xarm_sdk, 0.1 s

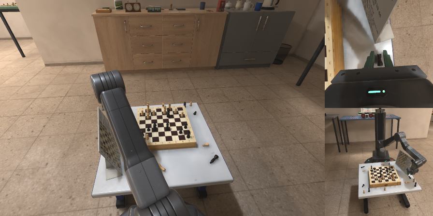R 599 287 441, -50 -5 -86, -10 99 0, 25. Base. Camera -82 2 1075, 79 0 -61, 1 -100 0
arm.set_servo_cartesian([599.1, 287.3, 441.0, 179.9, -30.3, -174.1])
arm.set_gripper_position(192)
base.move(0.0, 0.0, 0.0)

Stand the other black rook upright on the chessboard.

arm.set_servo_cartesian([600.5, 287.7, 434.1, 179.9, -30.3, -174.1])
base.move(-0.1, -0.1, 0.0)
